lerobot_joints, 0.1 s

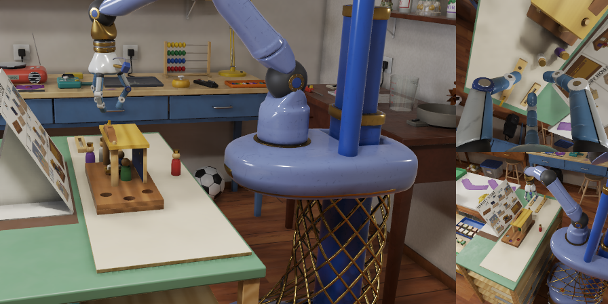R joints -7 36 -43 89 25 67 -41, 512 -191 168, -4 1 -100, 100 -1 -4, 42, tips 0 -29 146, 25 15 147, -25 15 146. Torso joints 507. Base. Camera 696 1396 521, -31 -90 -29, -95 31 4
{"j1.pos": -6.9, "j2.pos": 36.2, "j3.pos": -43.4, "j4.pos": 89.0, "j5.pos": 25.2, "j6.pos": 67.3, "j7.pos": -41.2, "grip.pos": 30, "thumb_x.pos": 0.0, "thumb_y.pos": -29.1, "thumb_z.pos": 146.4, "index_x.pos": 25.3, "index_y.pos": 14.9, "index_z.pos": 146.9, "middle_x.pos": -25.0, "middle_y.pos": 14.5, "middle_z.pos": 146.4, "t1.pos": 507.4, "forward.pos": 0.0, "left.pos": 0.0, "turn_left.pos": 0.0}

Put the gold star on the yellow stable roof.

{"j1.pos": 1.9, "j2.pos": 39.3, "j3.pos": -41.7, "j4.pos": 85.2, "j5.pos": 26.6, "j6.pos": 66.9, "j7.pos": -47.7, "grip.pos": 30, "thumb_x.pos": 0.0, "thumb_y.pos": -28.9, "thumb_z.pos": 146.1, "index_x.pos": 25.2, "index_y.pos": 15.0, "index_z.pos": 146.9, "middle_x.pos": -24.9, "middle_y.pos": 14.5, "middle_z.pos": 146.5, "t1.pos": 507.4, "forward.pos": 0.0, "left.pos": 0.0, "turn_left.pos": 0.0}
